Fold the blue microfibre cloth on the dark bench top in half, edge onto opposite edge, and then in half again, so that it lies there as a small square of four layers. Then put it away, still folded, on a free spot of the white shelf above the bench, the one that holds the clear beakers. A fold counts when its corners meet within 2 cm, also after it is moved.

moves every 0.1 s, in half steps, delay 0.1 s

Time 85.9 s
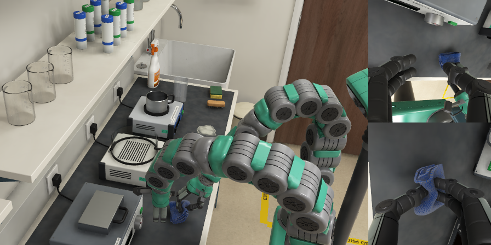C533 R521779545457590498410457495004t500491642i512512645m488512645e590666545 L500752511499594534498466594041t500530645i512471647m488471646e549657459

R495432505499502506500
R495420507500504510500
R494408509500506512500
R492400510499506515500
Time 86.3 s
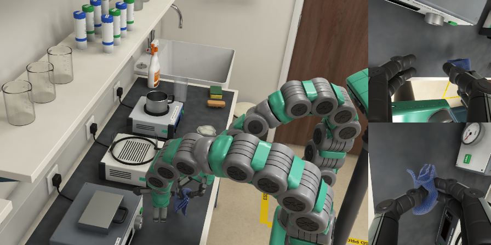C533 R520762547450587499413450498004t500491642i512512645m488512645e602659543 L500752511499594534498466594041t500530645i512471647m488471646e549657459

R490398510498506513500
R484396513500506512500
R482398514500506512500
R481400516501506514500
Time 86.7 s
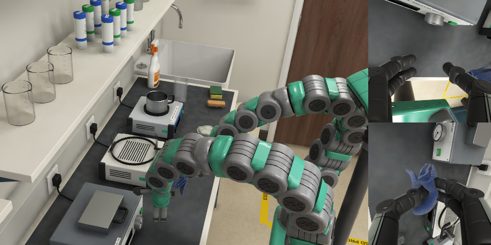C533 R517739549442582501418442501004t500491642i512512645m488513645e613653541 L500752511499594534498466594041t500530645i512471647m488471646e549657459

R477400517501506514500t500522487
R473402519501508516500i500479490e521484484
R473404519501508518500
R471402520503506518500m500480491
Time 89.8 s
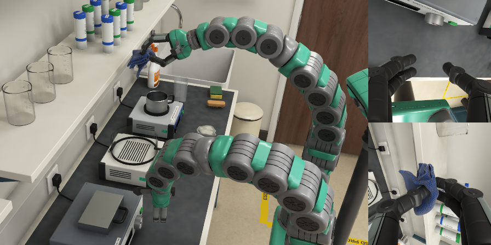C533 R478640568411541517459409508004t500492643i512513647m488514647e597637546 L500752511499594534498466594041t500530645i512471647m488471646e549657459

R406482518503500514500
R402498519503500514500t500510496i500487495
R398508518503498514500m500488495
R400504520503498514500t500509496
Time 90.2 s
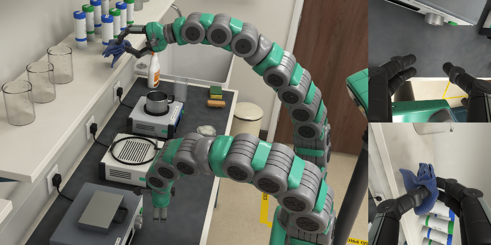C533 R458637572408534518467406506004t500492643i512513647m488514647e579642552 L500752511499594534498466594041t500530645i512471647m488471646e549657459

R402508519502500512500i500488495
R405506516502500512500t500508497m500489496
R412510517502500510500t500507497i500489495
R417508514502498510500m500490496e414552539
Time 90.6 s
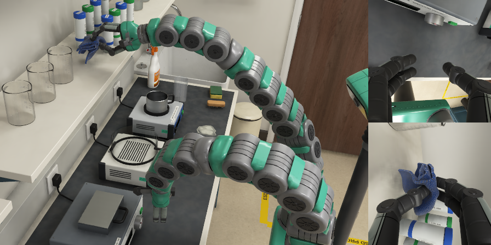C533 R438639576406528519473404505005t500492643i512513647m488514647e558652561 L500752511499594534498466594041t500530645i512471647m488471646e549657459

R433510511e431540524
R453522507t500506498i500489496
R478532502500500498500
R502534500499500494500i500490496
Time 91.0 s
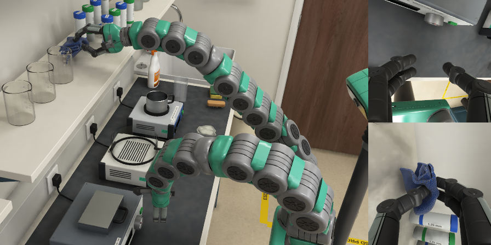C533 R428643578405526518474403505005t500492643i512514647m488514647e547658565 L500752511499594534498466594041t500530645i512471647m488471646e549657459

R520532496498500490500
R533520493497500484500t500506498m500491496
R539514492496500480500
R539510492496500480500t500505498i500491496
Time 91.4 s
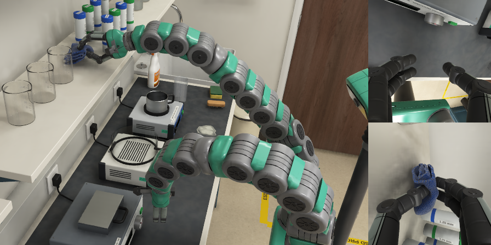C533 R434648577408536517465407507005t500491644i512513647m488514647e553654563 L500752511499594534498466594041t500530645i512471647m488471646e549657459

R537508491496500480500m500492497
R533506492496500480500t500505498
R529504494496500480500
R526504497497500482500t500506498m500492497e457524510
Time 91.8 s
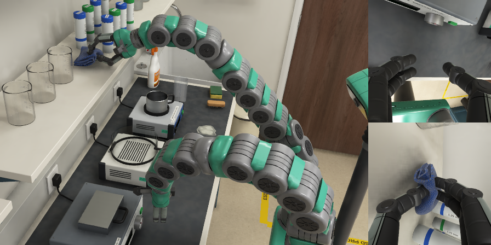C533 R441650575414549516452413509006t500490644i512513647m488513647e551654564 L500752511499594534498466594041t500530645i512471647m488471646e549657459

R524504497497502486500t500507498e461524497
R512508498498502490500m500492497
R504504501
Rt500506497i500492497
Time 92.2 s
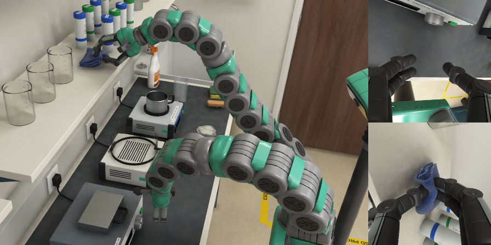C533 R444650575418555516446416510006t500490644i512513647m488513647e546657564 L500752511499594534498466594041t500530645i512471647m488471646e549657459

Rm500493497
Rt500505498i500493497
R500500502t500504499i500494498m500494498
Rt500497500i500501499m500501499
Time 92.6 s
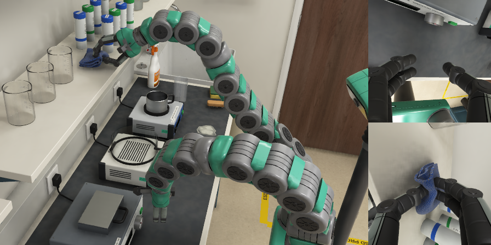C533 R444650575418555516446416510006t500489644i512513647m488513647e546657564 L500752511499594534498466594041t500530645i512471647m488471646e549657459

Rt500486501i500511500m500511500
Rt500481501i500517500m500516500
Rt500482501i500516500m500516500
Rt500490500i500510500m500510500
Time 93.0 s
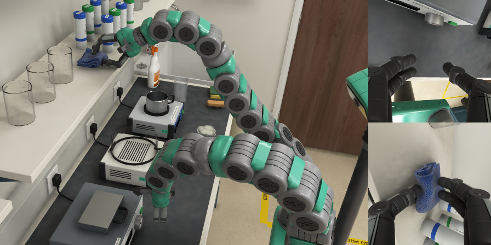C533 R445650575418555516446416510036t500473646i512526647m488526647e547657564 L500752511499594534498466594041t500530645i512471647m488471646e549657459

Ri500504500m500504500
hold
Rt500496501
hold
R502500500t500495501e513488495
R504500499
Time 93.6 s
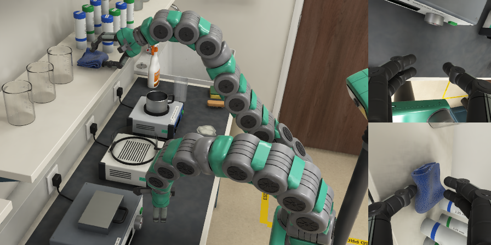C533 R445650575418555516446416510041t500471645i512530647m488530647e547656564 L500752511499594534498466594041t500530645i512471647m488471646e549657459

R508498498t500494501
R512498498
R514498497
R518500497t500496500
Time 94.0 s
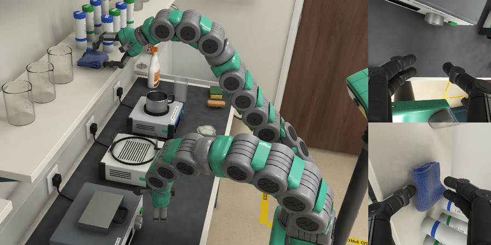C533 R446650575418554516446416510044t500469646i512530647m488530647e553652562 L500752511499594534498466594041t500530645i512471647m488471646e549657459

R526498495
R537498493
R545496491
R553492490
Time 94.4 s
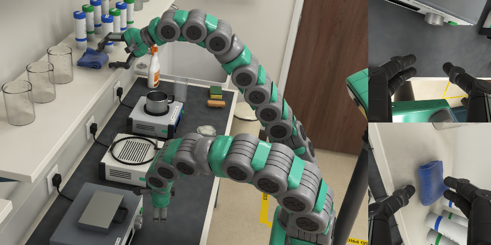C533 R453649573418554516447416510046t500467645i512530647m488530647e565645559 L500752511499594534498466594041t500530645i512471647m488471646e549657459

R555488489t500501500
R567482487t500502500
R573480486t500503500
R579474485
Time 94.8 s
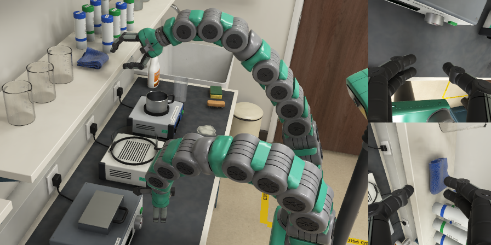C533 R466646571417554516447416510046t500467646i512530647m488530647e581638555 L500752511499594534498466594041t500530645i512471647m488471646e549657458

R571476486
R559480488
R539490492
R522492496
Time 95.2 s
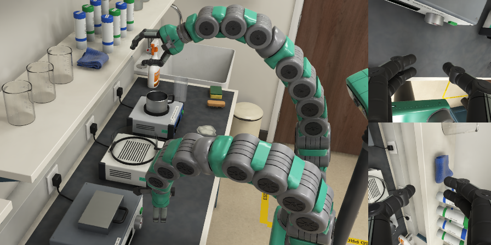C533 R480642568418554516447416510045t500468646i512530647m488530647e593635552 L500752511499594534498466594041t500530645i512471647m488471646e549657459

hold
hold
hold
hold
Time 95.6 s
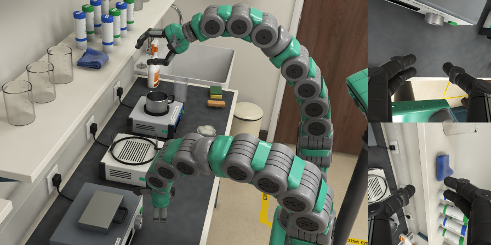C533 R481642568418554516446416510044t500468646i512530647m488530647e594634552 L500752511499594534498466594041t500530645i512471647m488471646e549657459

hold
hold
hold
hold
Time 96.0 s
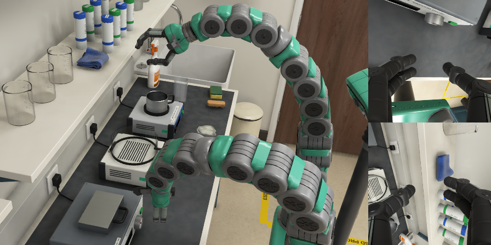C533 R481642568418555516446416510044t500468646i512530647m488530647e594634552 L500752511499594534498466594041t500530645i512471647m488471646e549657459

hold
hold
hold
hold
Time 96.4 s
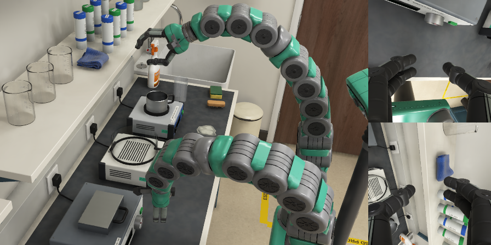C533 R481642568418555516446416510044t500468646i512530647m488530647e594634552 L500752511499594534498466594041t500530645i512471647m488471646e549657459

done
